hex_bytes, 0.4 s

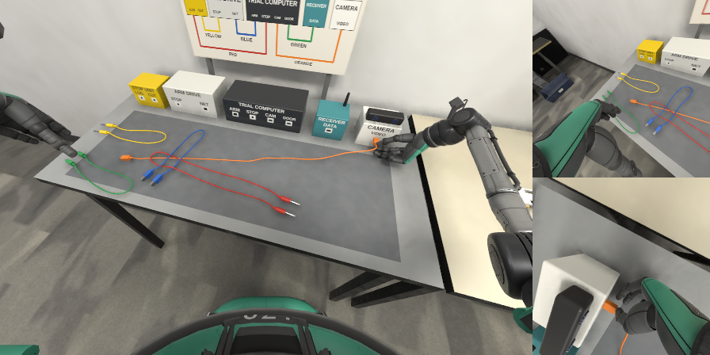R 375 477 491, -79 37 48, 39 92 -5, 17, tips 16 49 120, 25 80 128, 5 81 128, -10 40 67, -21 39 61. L -403 286 302, 33 94 4, 70 -21 -69, 96, tips 15 12 123, 21 -106 124, 4 -106 125, -13 -107 122, -28 -104 102. Base. Head 0 49. Camera 526, 0 80 60, 100 0 0

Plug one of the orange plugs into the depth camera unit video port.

7FC800805800800800CE781E8447F88008008007EC808817800800800800800800800800800800800800000800800800800800800800800800800800800800800800800800800800800
